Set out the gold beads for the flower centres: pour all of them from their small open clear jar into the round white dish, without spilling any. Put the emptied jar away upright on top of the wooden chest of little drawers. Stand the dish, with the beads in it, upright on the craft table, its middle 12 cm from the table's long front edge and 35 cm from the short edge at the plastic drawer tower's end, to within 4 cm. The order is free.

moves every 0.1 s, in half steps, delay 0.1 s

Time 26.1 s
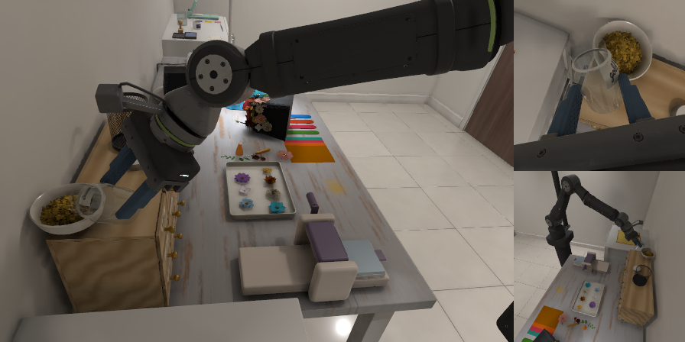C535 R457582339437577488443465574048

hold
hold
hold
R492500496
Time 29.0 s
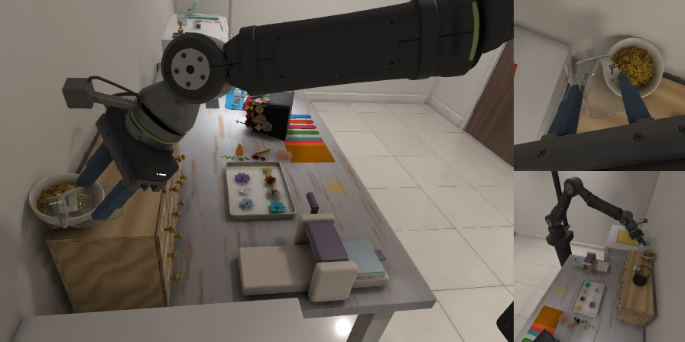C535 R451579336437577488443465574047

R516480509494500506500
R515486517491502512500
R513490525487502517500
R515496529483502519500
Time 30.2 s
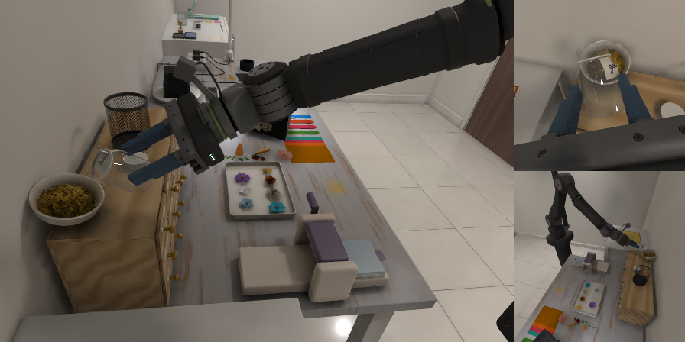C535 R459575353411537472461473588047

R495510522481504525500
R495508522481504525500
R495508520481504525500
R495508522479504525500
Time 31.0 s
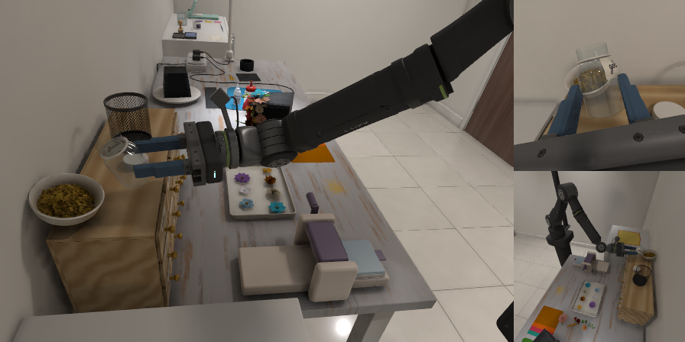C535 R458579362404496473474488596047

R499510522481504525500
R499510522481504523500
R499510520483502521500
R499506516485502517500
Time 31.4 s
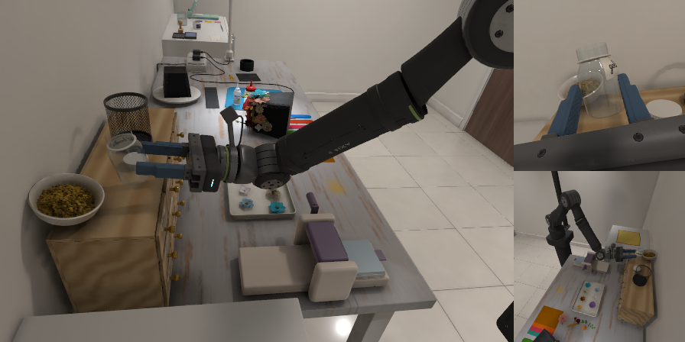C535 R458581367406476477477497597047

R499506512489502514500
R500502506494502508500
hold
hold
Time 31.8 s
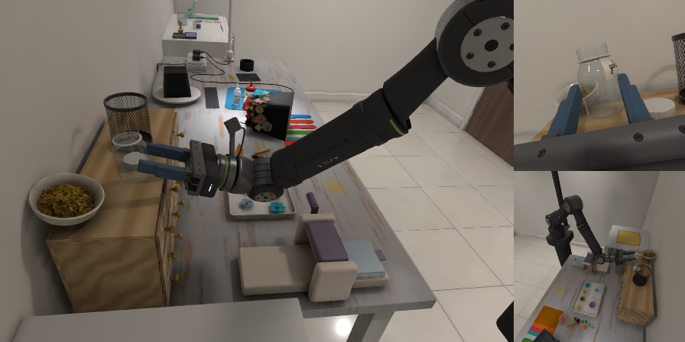C535 R457582368407469480479501598047

hold
R500502500500500502500
R500506500
R500514498500500504500
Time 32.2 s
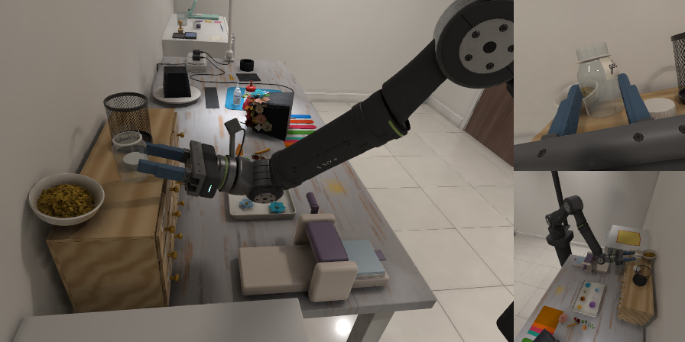C535 R457582368407469480479501598047

R500516496
R500520498500500504500
R502518498500500504500
R500514500
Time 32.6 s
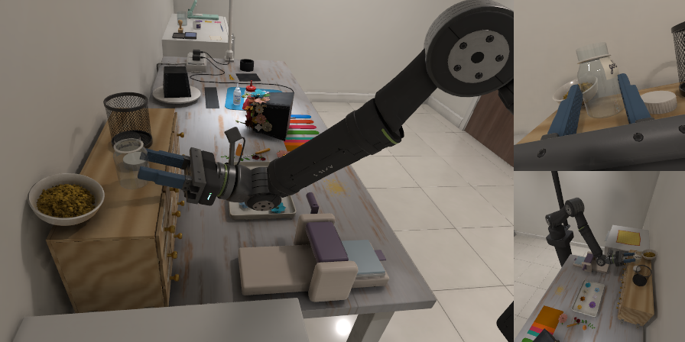C535 R458586368408466480479500598047

R500508500
R500506500
R500504500
hold
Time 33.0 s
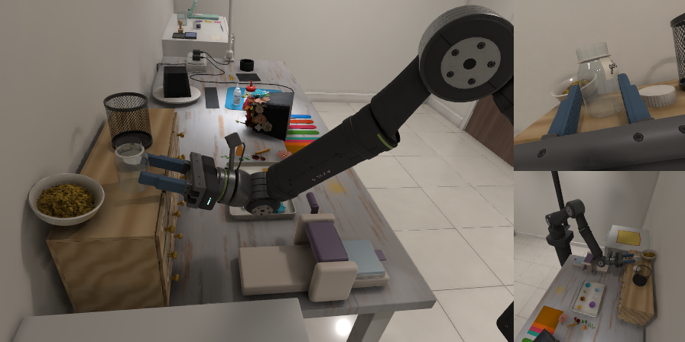C535 R458587368408466480479500598047

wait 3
R500502500
hold
R500500500
hold
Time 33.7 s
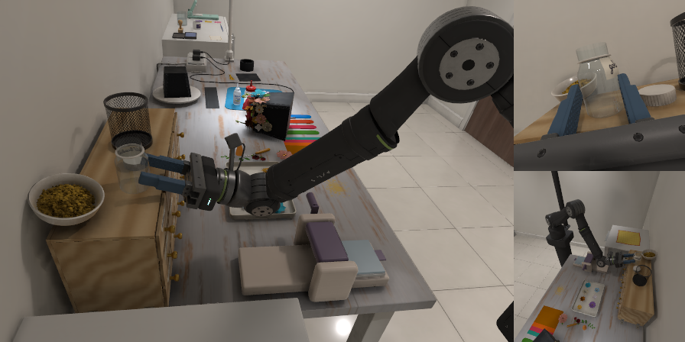C535 R458587368408466480479500598047

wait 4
R500500500500500500521
hold
hold
hold
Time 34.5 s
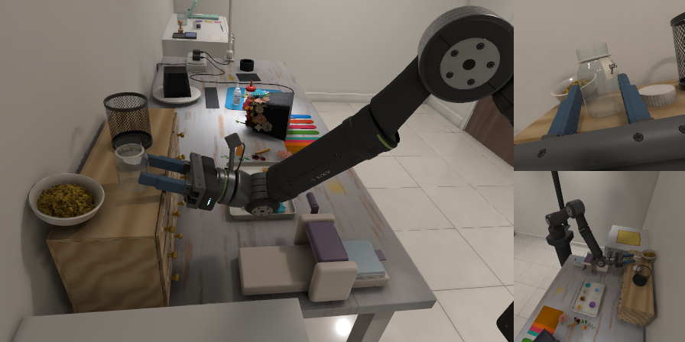C535 R458587368408466480479500598067

hold
hold
hold
R506498500
R514496503
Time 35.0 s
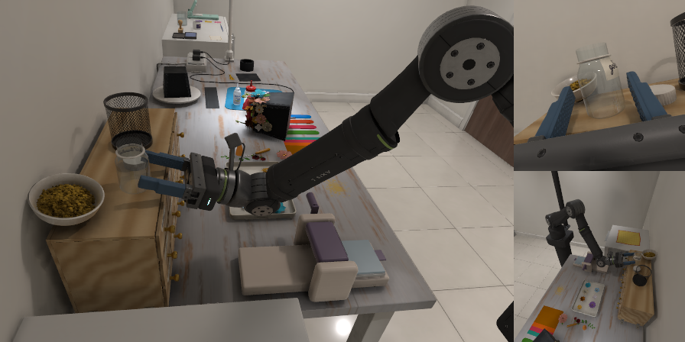C535 R458587368408466480479500598068

R524492505
R536490506502498498496
R540488500508498494500
R538488492515498489495
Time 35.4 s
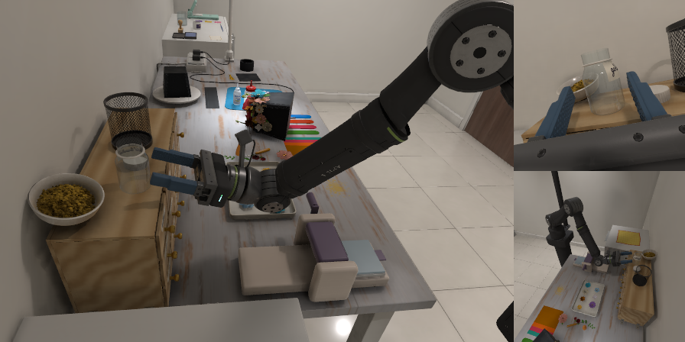C535 R465586368408468479478498598064

R525490479519498485500
R515494471523496481500
R508496464529496477500
R506498464531496475494
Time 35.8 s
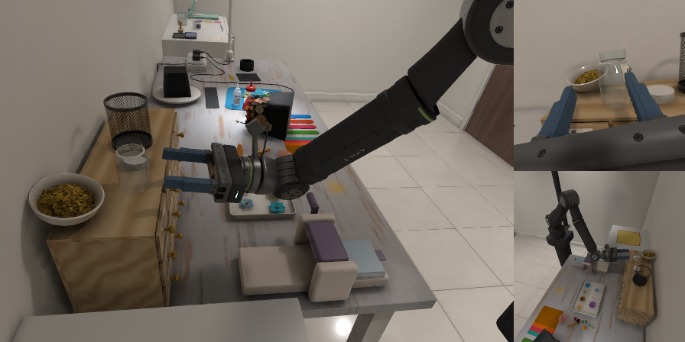C535 R469584362405487472475483595057

R506498462531496475500
R506500464529496475490
R500498462529496473500
R492500464529496473490
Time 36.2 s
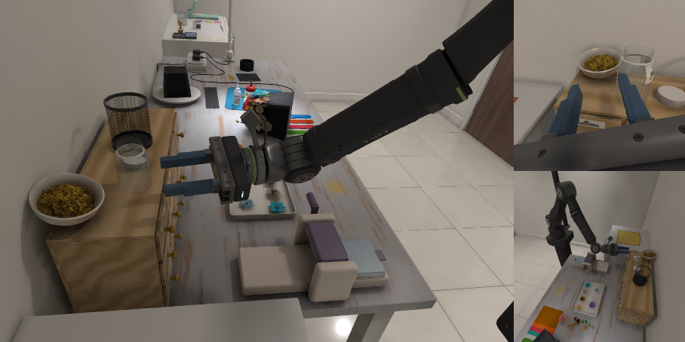C535 R469584354405511469467468589038

R481500467531496475500
R471502469529496475490
R463502468529496475500
R459502468531496475491
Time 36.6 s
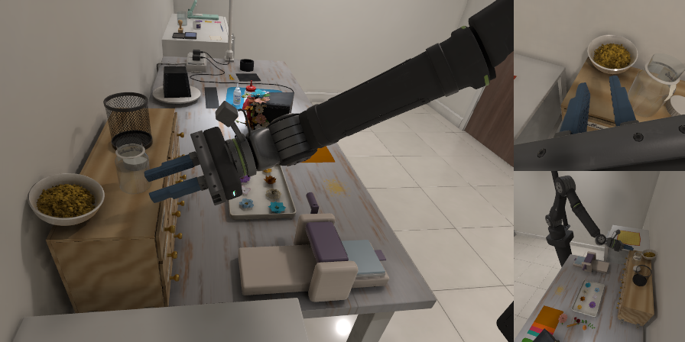C535 R464584348410531471459458581027

R459502470531496475500
R457502470531496473500
R461502474527496475500
R465500478525498479500
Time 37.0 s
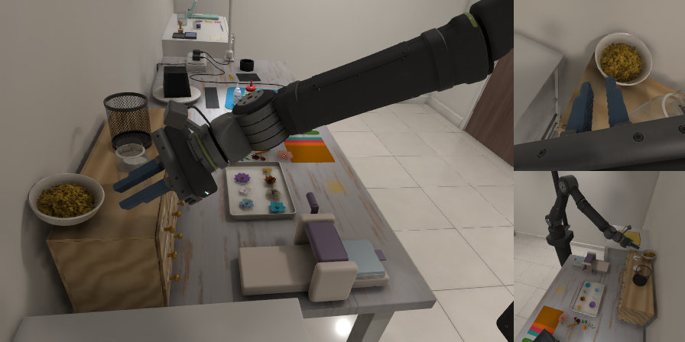C535 R454585342419554478448449568018

R475500485521498485500
R483500487514498491500
R492502496508500494500
hold
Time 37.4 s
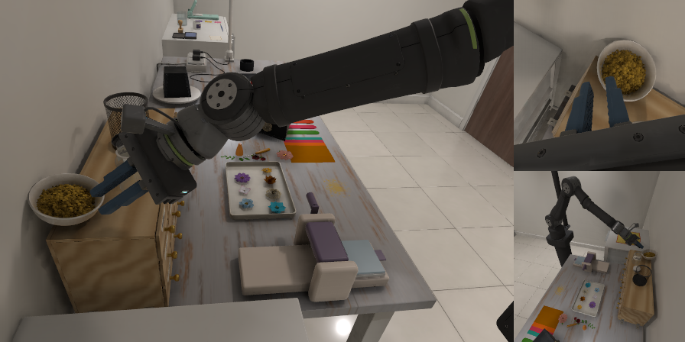C535 R451584340422560482444447563018

hold
R500502500
R496504498498500500500
R492508498
R486512497498500500500
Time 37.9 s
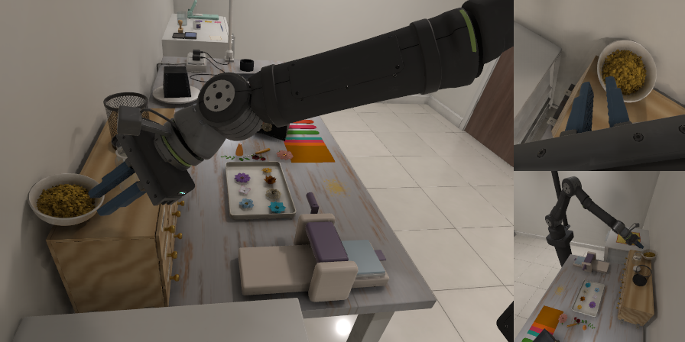C535 R450585339423561482444447564018

R480516497496500502500
R476520495
R476522495
R478516495
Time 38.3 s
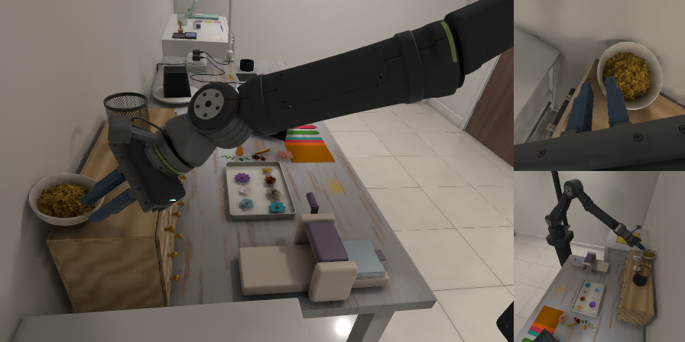C535 R446589339422560481444448565018

R482514497
R486508497
R492506498
R496502498
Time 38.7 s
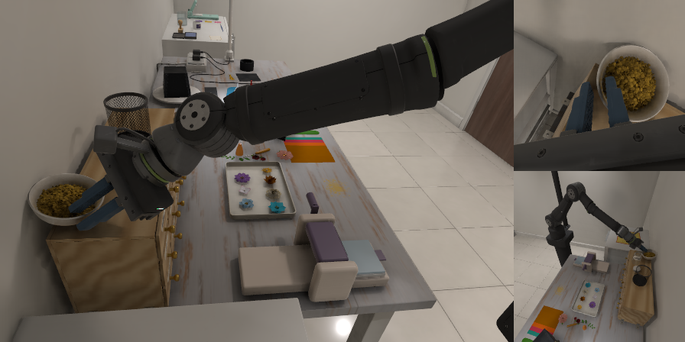C535 R443591338422560481444448565018

hold
R500500500500500500482
hold
hold
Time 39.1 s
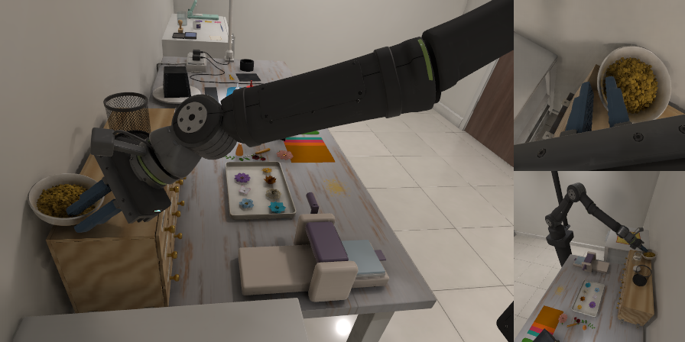C535 R443591338422560481444448565018

hold
hold
hold
R500498500
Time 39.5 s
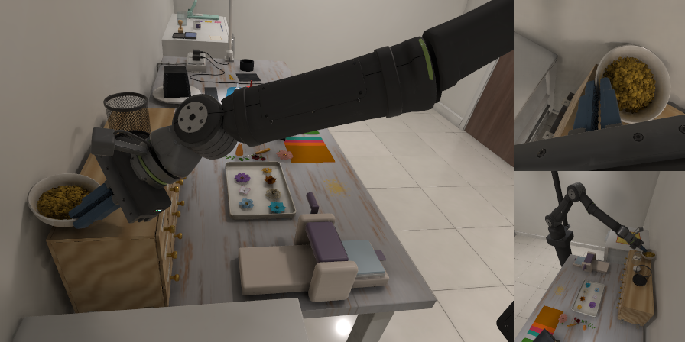C535 R443591338422560481444448565006

R502496500
R504494500
R508490498500500498500
R512484497498500494500
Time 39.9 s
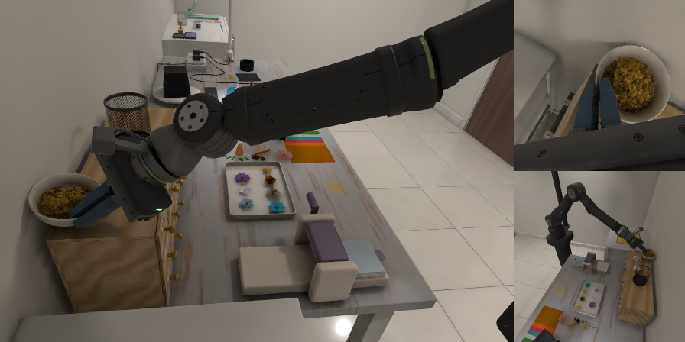C535 R444590338423560481444449565006

R514480495498500490500
R514478495499500484500
R516476493499500480500
R516476493499500478500
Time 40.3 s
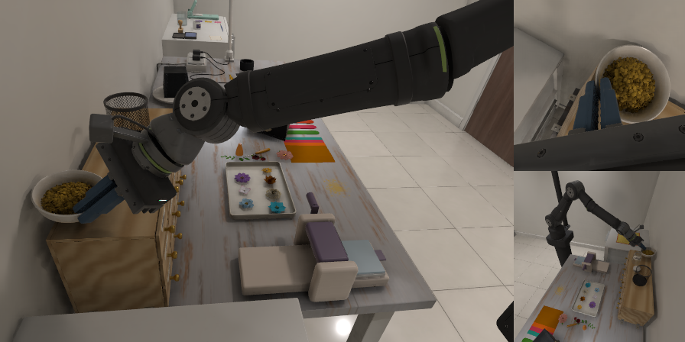C535 R446587337428567480439455565006

R514480495499500480500
R512484497499500484500
R508488496498500490500
R504492498498500494500
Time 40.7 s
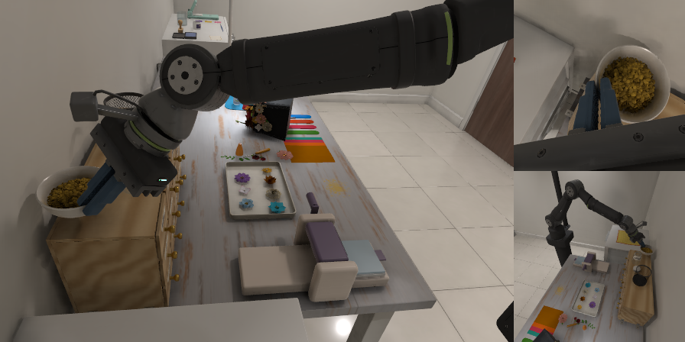C535 R449583336438576479434464566006

hold
hold
hold
hold
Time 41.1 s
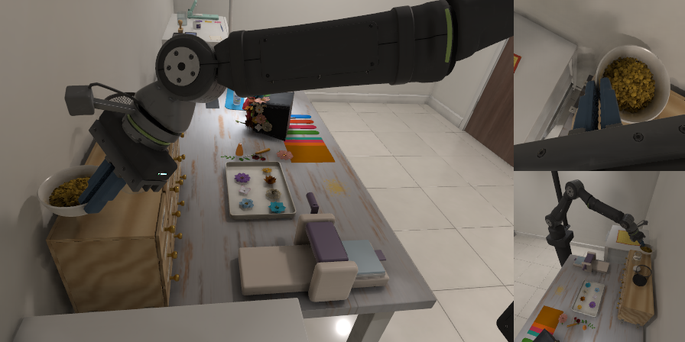C535 R450582335440577479433466566006

R508498498
R520494497
R536488496
R552482496
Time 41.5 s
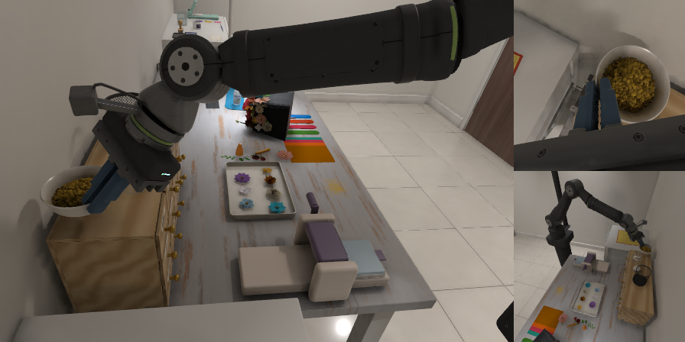C535 R452582335440577479433466566006

R570478497502502500500
R584476496
R590478502500502500500
R587486514500502500500
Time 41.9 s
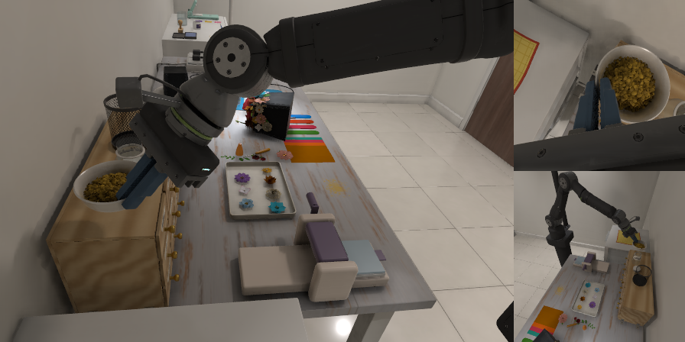C535 R470577334439577480434465567006

R585498530500502500500
R578510546500502500500
R575522562500502500500
R569530573500504500500
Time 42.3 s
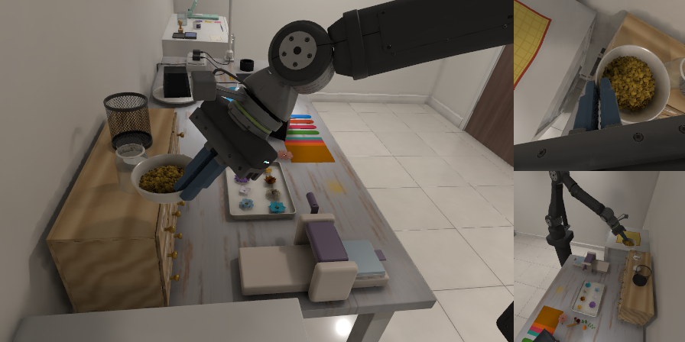C535 R487578343438576481436465568006

R564534579
R566536581500502500500
R566536583500502502500
R566536583
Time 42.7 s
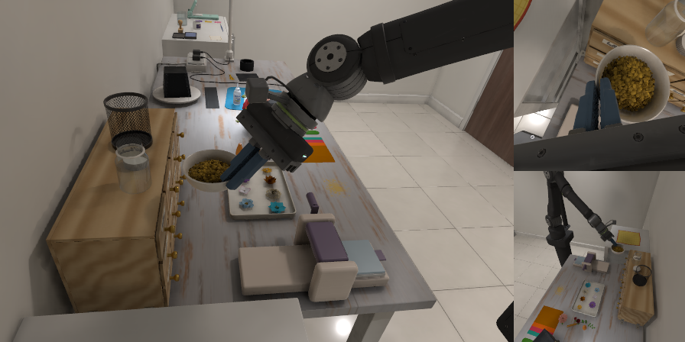C535 R499585358438576482437465569006

R566538583500502500500
R568538581500504500500
R566536581
R566536581
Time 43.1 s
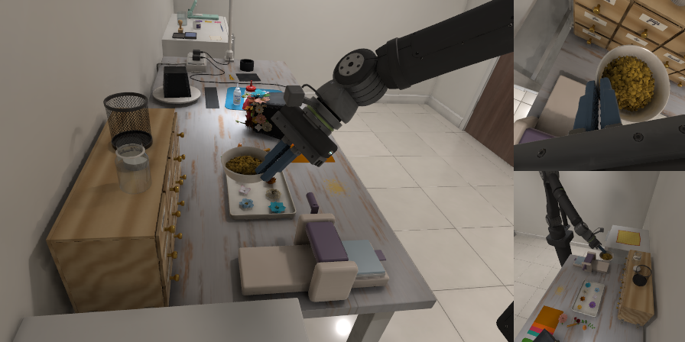C535 R515593377437575483439465571006

R566538583500502500500
R566536581500504500500
R566536583
R566538581
